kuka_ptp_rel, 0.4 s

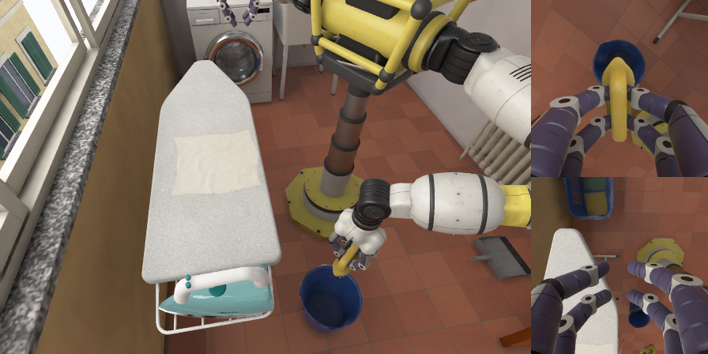R joints 126 83 -81 140 129 -113 -87, 300 -485 1104, 0 0 -100, -89 46 0, 31, tips 29 -29 235, 29 28 235, -29 28 235, -29 -28 235. L joints 87 67 -108 120 -102 73 -27, 527 465 656, -2 0 -100, 13 -99 -1, 0, tips 29 12 234, 29 -9 234, -29 -10 234, -29 11 234. Torso joints 553. Camera 1046 645 1632, -40 -51 -76, -79 62 0

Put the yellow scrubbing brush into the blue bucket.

R: PTP_REL {A1 -0.13, A2 0.10, A3 -0.09, A4 0.09, A5 -0.19, A6 0.11, A7 -0.10}
R: GRIP(31.0)
L: PTP_REL {A1 -6.50, A2 -3.98, A3 -3.77, A4 -5.74, A5 -6.05, A6 -7.97, A7 1.34}
SET_torso({t1 1.4})
